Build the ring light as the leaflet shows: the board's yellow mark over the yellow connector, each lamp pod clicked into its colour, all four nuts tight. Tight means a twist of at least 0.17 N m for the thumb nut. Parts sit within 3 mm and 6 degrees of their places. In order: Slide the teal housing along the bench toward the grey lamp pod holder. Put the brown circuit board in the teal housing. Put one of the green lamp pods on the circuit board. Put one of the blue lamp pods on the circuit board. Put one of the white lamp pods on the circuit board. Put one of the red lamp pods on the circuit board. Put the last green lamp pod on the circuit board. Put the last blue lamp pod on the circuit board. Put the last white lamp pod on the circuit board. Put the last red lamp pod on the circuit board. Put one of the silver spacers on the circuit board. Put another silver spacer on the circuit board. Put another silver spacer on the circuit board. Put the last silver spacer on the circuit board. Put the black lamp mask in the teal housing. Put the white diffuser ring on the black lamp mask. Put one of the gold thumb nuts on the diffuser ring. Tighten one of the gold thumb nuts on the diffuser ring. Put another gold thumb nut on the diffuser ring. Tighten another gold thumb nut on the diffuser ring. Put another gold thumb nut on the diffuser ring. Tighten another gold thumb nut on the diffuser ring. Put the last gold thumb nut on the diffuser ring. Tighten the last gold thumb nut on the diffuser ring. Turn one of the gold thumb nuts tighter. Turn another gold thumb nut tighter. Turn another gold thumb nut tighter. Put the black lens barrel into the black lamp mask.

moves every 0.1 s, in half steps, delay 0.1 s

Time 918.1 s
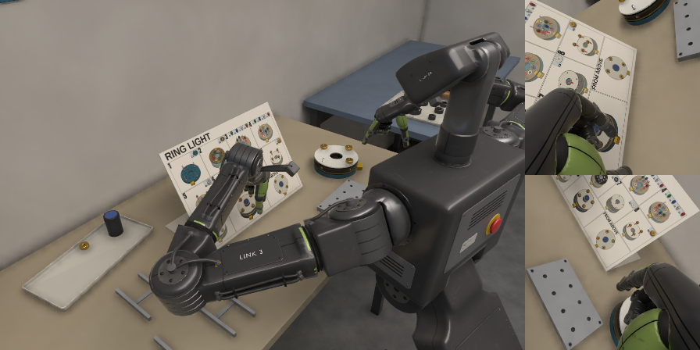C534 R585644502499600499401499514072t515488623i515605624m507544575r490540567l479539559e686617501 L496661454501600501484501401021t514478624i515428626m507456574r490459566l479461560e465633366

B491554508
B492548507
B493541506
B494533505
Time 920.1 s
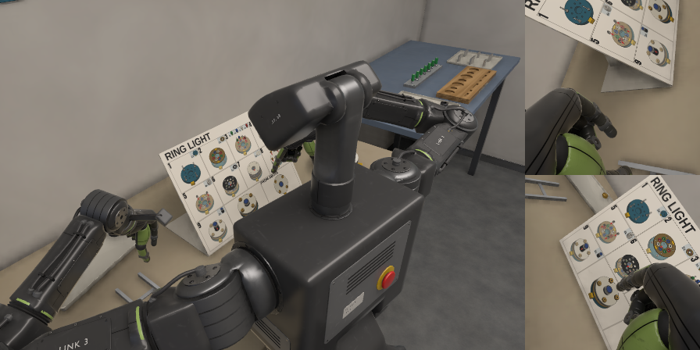C534 R521644470498600499400499507072t515488623i515605624m507544575r490540567l479539559e619617472 L436661416500600501491501400021t514478624i515428626m507456574r490459566l479461560e407633323

hold
hold
hold
hold
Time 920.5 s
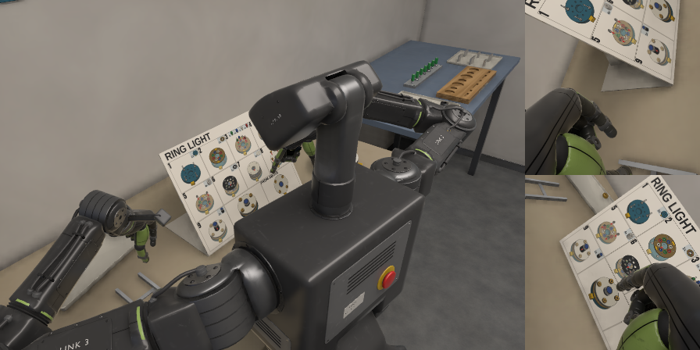C534 R520644469499600499400499507072t515488623i515605624m507544575r490540567l479539559e618617473 L435662416501600501491501400021t514478624i515428626m507456574r490459566l479461560e407633323

hold
hold
hold
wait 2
L495498503
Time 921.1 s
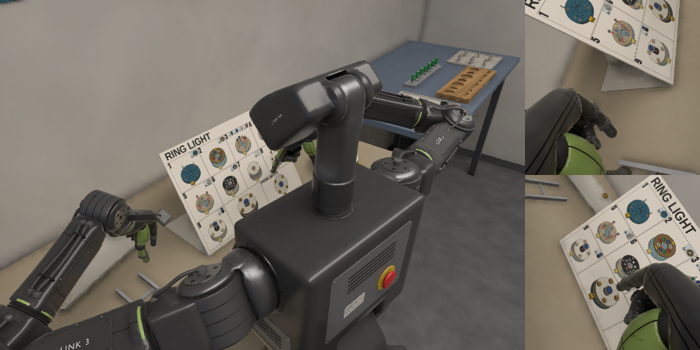C534 R520644470499600499400499507072t515488623i515605624m507544575r490540567l479539559e618617473 L435661416501600501491501400021t514478624i515428626m507456574r490459566l479461560e407633323

L485500508500502500500
L470502513
L456504520500504500500
L444506528500506500500
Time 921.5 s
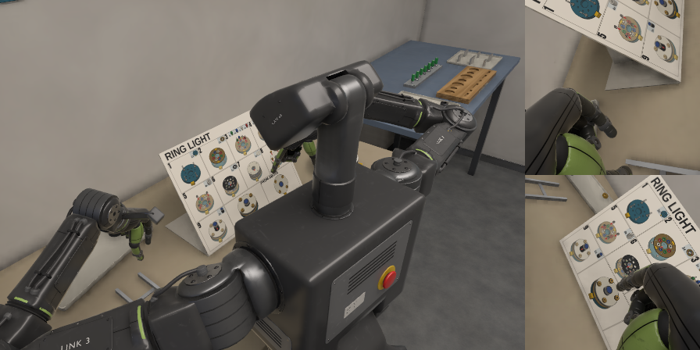C534 R520644470499600499400499507072t515488623i515605624m507544575r490540567l479539559e618617473 L430662418501600500490500401021t514478624i515428626m507456574r490459566l479461560e407634324

L433508534500506500500
L426506536500506500500
L426504536502506501500
L427504535502506501500
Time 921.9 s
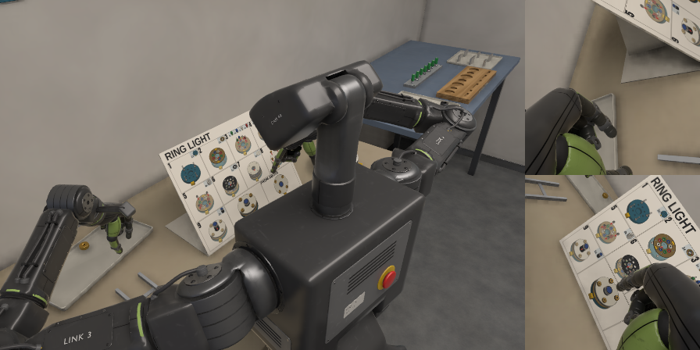C534 R520644470499600499400499507072t515488623i515605624m507544575r490540567l479539559e618617473 L415664426501600500485500401021t514478624i515428626m507456574r490459566l479461560e406636330

L426506533502508501500
L427506535502508501500
L427504535502506501500
L427504535500506503500
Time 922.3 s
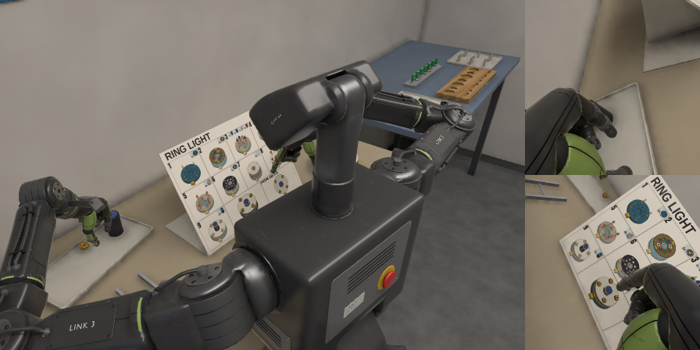C534 R520644470499600499400499507072t515488623i515605624m507544575r490540567l479539559e618617473 L399666435501600500479501402021t514478624i515428626m507456574r490459566l479461560e406637339

L427506535499506502500
L429510536500506500500
L436512537502506501500
L454518531500504503500
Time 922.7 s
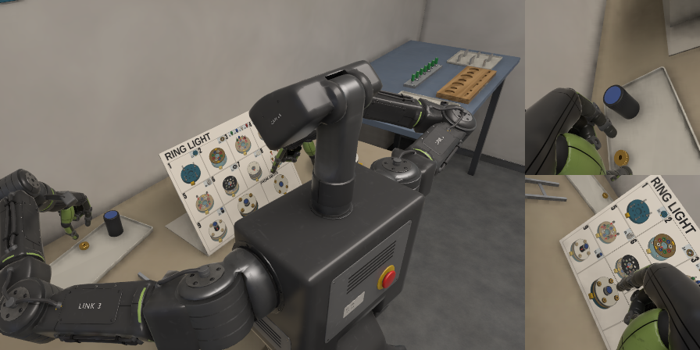C534 R520644470499600499400499507072t515488623i515605624m507544575r490540567l479539559e618617473 L382668443502600500474501403021t514478624i515428626m507456574r490459566l479461560e406636354

L472526523
L484530518500500503500
L494532516
L500534516
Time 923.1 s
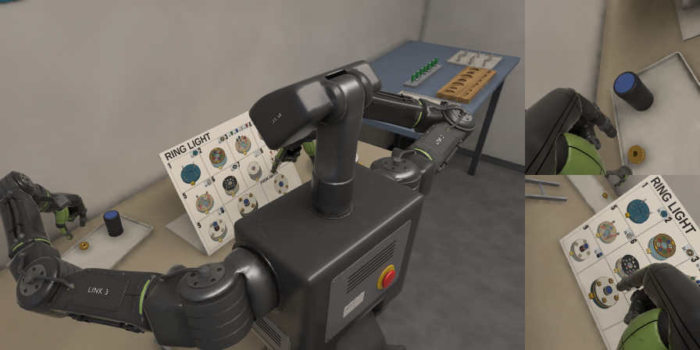C534 R520644470499600499400499507072t515488623i515605624m507544575r490540567l479539559e618617473 L377674449501600500473500404021t514478624i515428626m507456574r490459566l479461560e409635366

L501534514
L501528511
L500518506
L502508501
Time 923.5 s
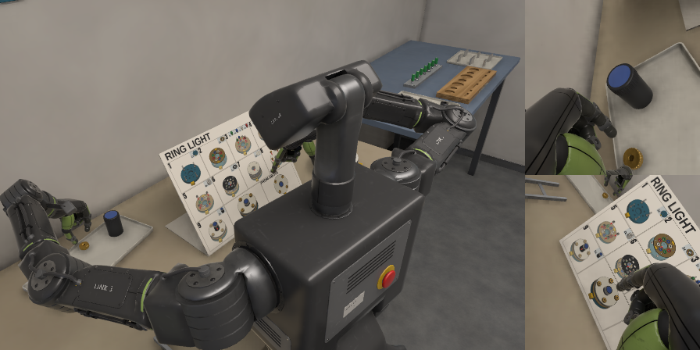C534 R520644470499600499400499507072t515488623i515605624m507544575r490540567l479539559e618617473 L377681452501600500473500404021t514478624i515428626m507456574r490459566l479461560e411637370

hold
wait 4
L500496497
hold
hold
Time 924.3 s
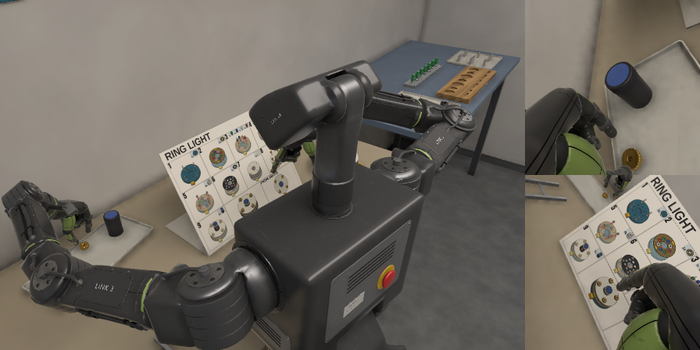C534 R520644470499600499400499507072t515488623i515605624m507544575r490540567l479539559e618617473 L377682452500600500473500404021t514478624i515428626m507456574r490459566l479461560e411637370

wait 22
L501504496
L501512493
L499516492
L499518492
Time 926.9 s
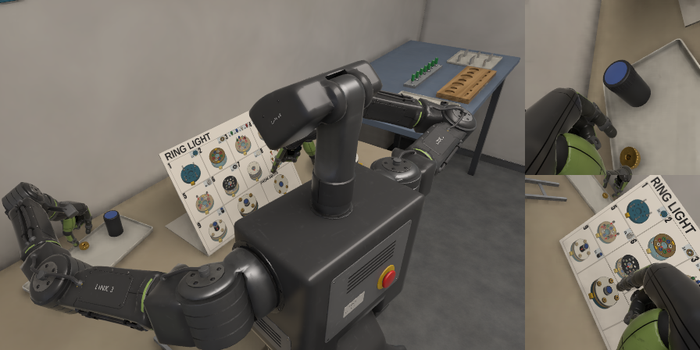C534 R520644470499600499400499507072t515488623i515605624m507544575r490540567l479539559e618617473 L377683451500600500473500404021t514478624i515428626m507456574r490459566l479461560e411638370

L501518493
L501516496e500502500
L501512498
L500508500
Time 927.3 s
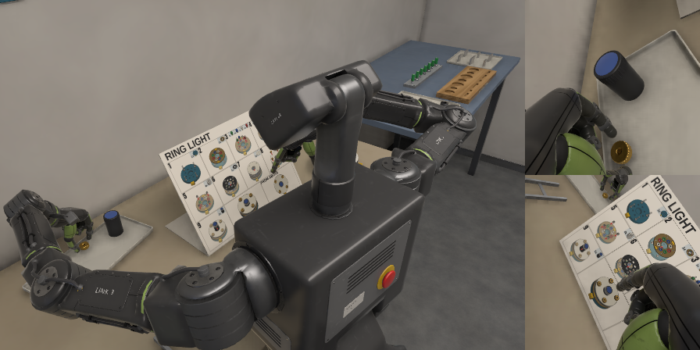C534 R520644470499600499400499507072t515488623i515605624m507544575r490540567l479539559e618617473 L377688450500600500473500404021t514478624i515428626m507456574r490459566l479461560e411640369

L501506498
hold
hold
hold
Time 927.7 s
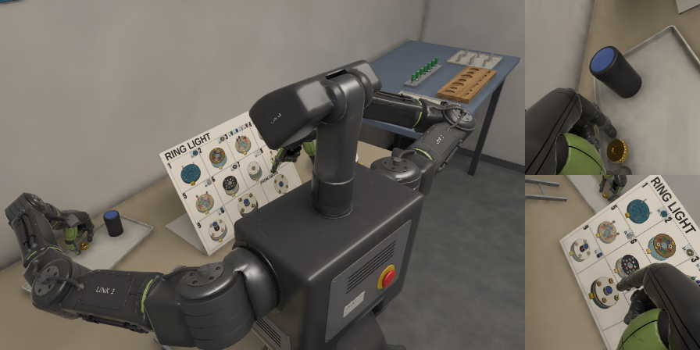C534 R520644470499600499400499507072t515488623i515605624m507544575r490540567l479539559e618616473 L376689451500600500473500404021t514478624i515428626m507456574r490459566l479461560e412640369

Lt500495500i500506500
hold
Lt500495500i500506500
Lt500496500i500506500
Lt500496500i500506500
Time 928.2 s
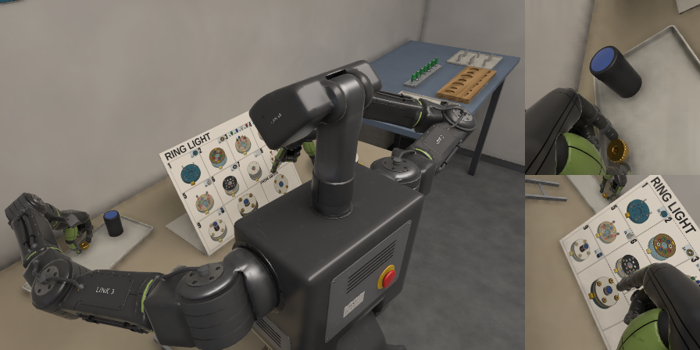C534 R520644470499600499400499507072t515488623i515605624m507544575r490540567l479539559e618616473 L376689451500600500473500404014t515474624i515433626m507456574r490459566l479461560e412640369

Lt500496500i500502500
Lt501497499i501505498m499500499
Lt501494498i501509497m500500497r500500497l500500497
Lt501494498
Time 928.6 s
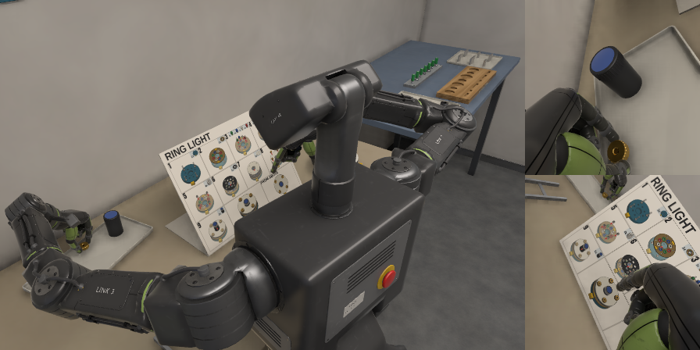C534 R520644470499600499400499507072t515488623i515605624m507544575r490540567l479539559e618616473 L376689451500600500473500404011t515472624i515436625m506456574r490459566l479461560e412640369

Lt500492498m500500497r500500497
Lm500500497r500500497l500500498
Lm500500497l500500498
hold
Lm500500497r500499497l500499498
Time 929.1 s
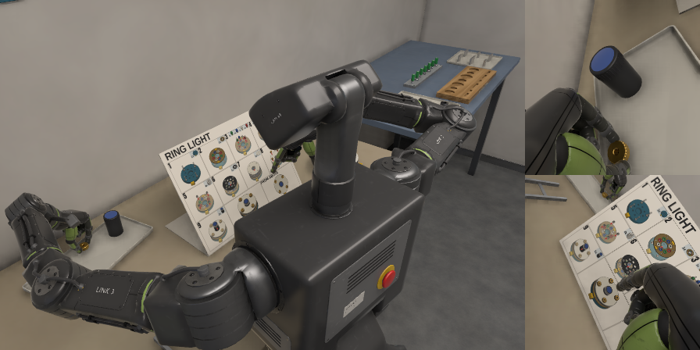C534 R520644470499600499400499507072t515488623i515605624m507544575r490540567l479539559e618616473 L376689451500600500473500404011t515472624i515437625m507456569r490460561l479460555e412640369

hold
hold
Lm500500497r500499498l500499498
hold
hold
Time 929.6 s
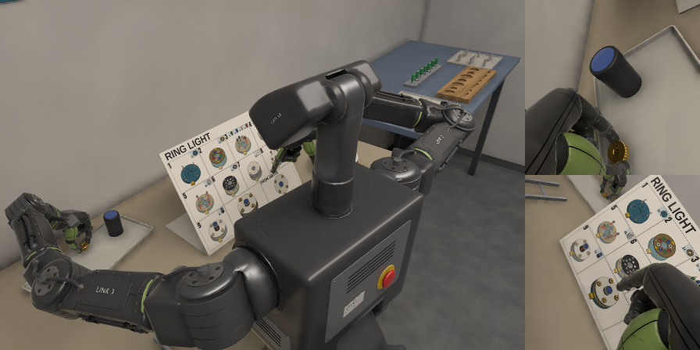C534 R520644470499600499400499507072t515488623i515605624m507544575r490540567l479539559e618616473 L376689451500600500473500404011t515472624i515437625m507456566r490458558l478459553e412640369

hold
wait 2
L501492498
L501486498
L501482498
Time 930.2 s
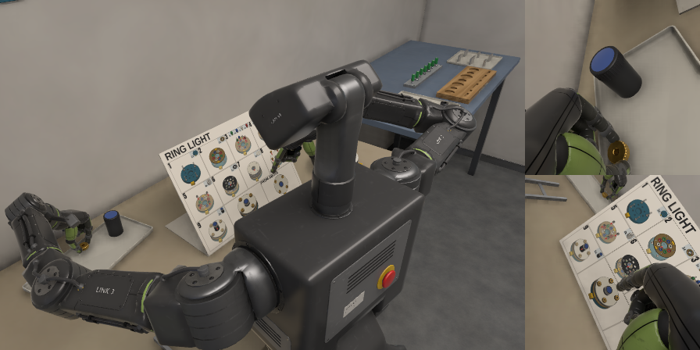C534 R520644470499600499400499507072t515488623i515605624m507544575r490540567l479539559e618616473 L376689451500600500473500404011t515472624i515437625m507456564r490458557l478459552e412640369

L501480498
L501480498
L502480494
L508478488
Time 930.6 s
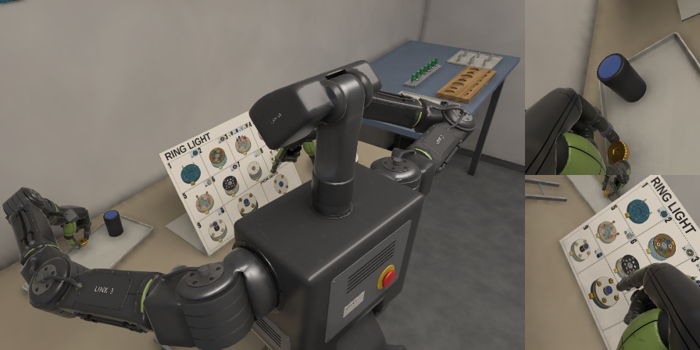C534 R520644470499600499400499507072t515488623i515605624m507544575r490540567l479539559e618616473 L376685451500600500473500404011t515472624i515437625m507456564r490458557l478459552e411639369

L513474482
L522468472
L530462465
L540462460
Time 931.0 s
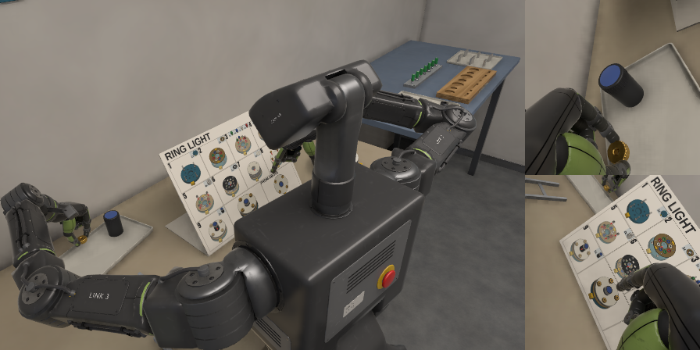C534 R520644470499600499400499507072t515488623i515605624m507544575r490540567l479539559e618616473 L379680447500600500473500404011t515472624i515437625m507456564r490458557l478459552e409639362

L550468461501498498500e489498437
L563480462
L572492460498496499500
L578496462498496499500
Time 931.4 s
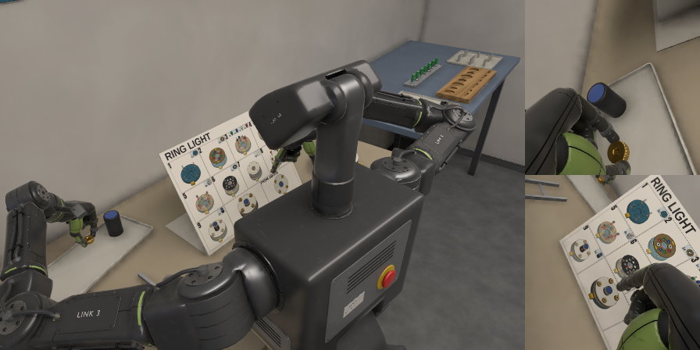C534 R520644470499600499400499507072t515488623i515605624m507544575r490540567l479539559e618616473 L390673439500600501474501403011t515472624i515437625m507456564r490458557l478459552e406639347

L578494465501496498500
L577494466501496498500
L577496466498496499500
L578498465498496499500
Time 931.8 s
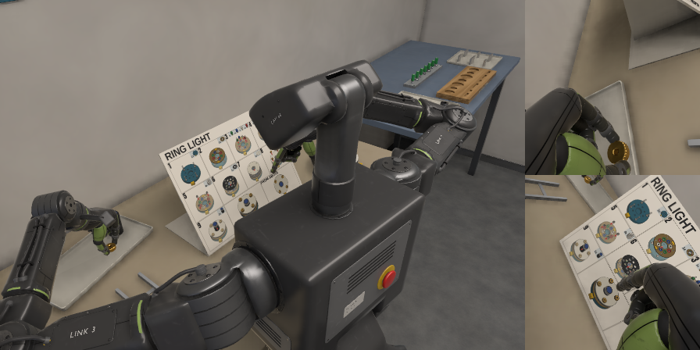C534 R520644470499600499400499507072t515488623i515605624m507544575r490540567l479539559e618616473 L407673431500600501477501403011t515472624i515437625m507456564r490458557l478459552e407640335

L580498463501496498500
L577494464501496498500
L574494464e502488470
L566496467498498499500
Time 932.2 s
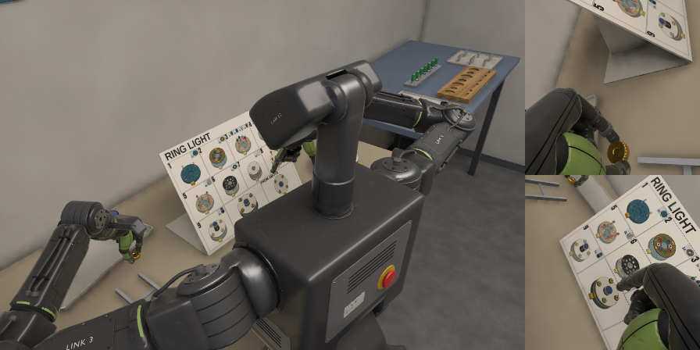C534 R520644470499600499400499507072t515488623i515605624m507544575r490540567l479539559e618616473 L424672423500600501481501402011t515472624i515437625m507456564r490458557l478459552e408639326

L555498471498496499500
L540500479
L525500487
hold
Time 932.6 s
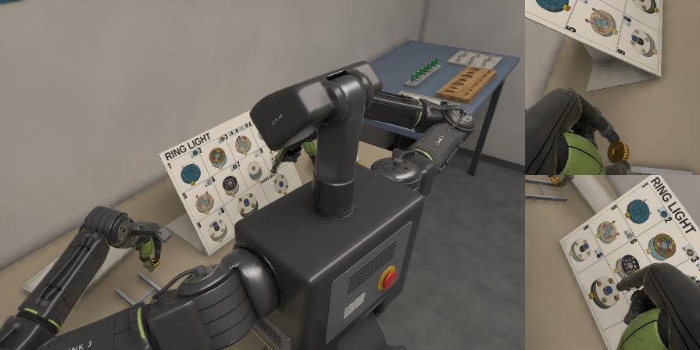C534 R520644470499600499400499507072t515488623i515605624m507544575r490540567l479539559e618617473 L436672417501600501483501401011t515472624i515437625m507456564r490458557l478459552e408638322

L503498497
hold
hold
B500499500
Lt502492499i501506499 B497492499
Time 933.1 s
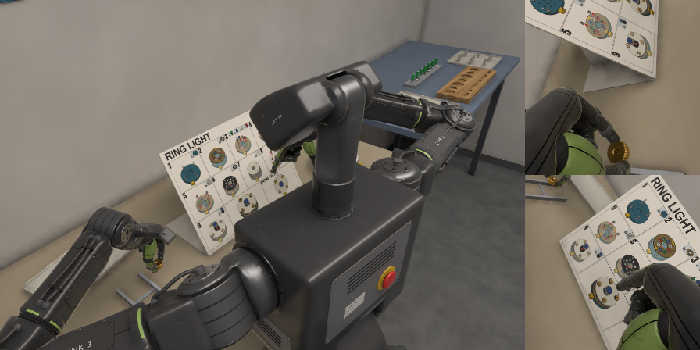C534 R520644470499600499400499507072t515488623i515605624m507544575r490540567l479539559e618617473 L438672416501600500483500402011t515472624i515437625m507456564r490458557l478459552e408638322

B491479497
B485466495
L516494503500500503500 B481455494
B480450493
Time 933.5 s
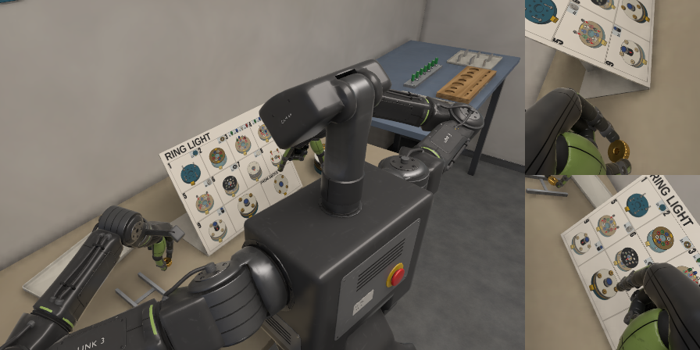C534 R528644472499600499400499508072t515488623i515605624m507544575r490540567l479539559e628617475 L445673419502600500482501402010t516471624i515436626m507456564r490458557l478459552e417638326

Lt499493498i501508498 B480450493
B482457494
B486467496
B492480497
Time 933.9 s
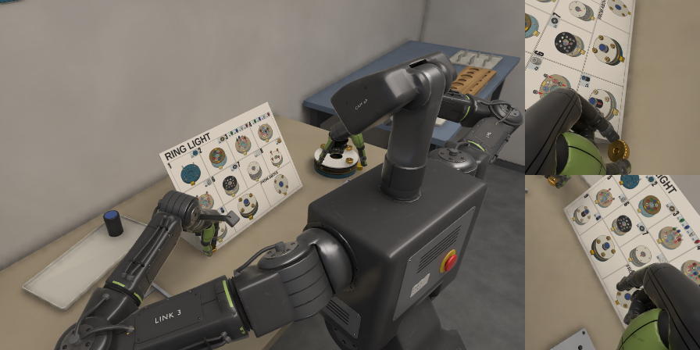C534 R555645480498600499401498510072t515488623i515605624m507544575r490540567l479539559e651617480 L471672429500600500480500402010t515471624i515436626m507456564r490458557l478459552e437638335

B497492499
B501494499
L494500501 B503486497
B504475495
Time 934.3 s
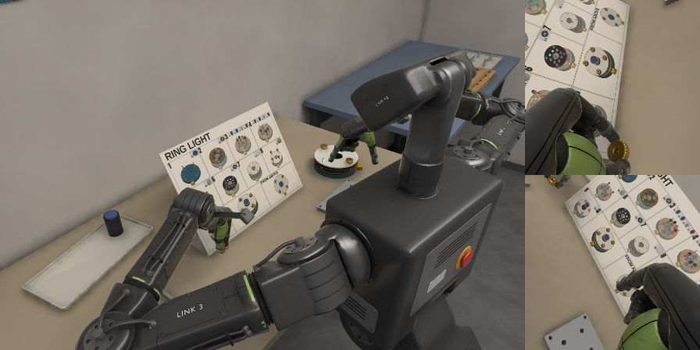C534 R560644481499600500401499510072t515488623i515605624m507544575r490540567l479539559e657617483 L475672431501600501480501402010t515471624i515436626m507456564r490458557l478459552e443638338

B505466494
B506458493
B506451492
B507446491
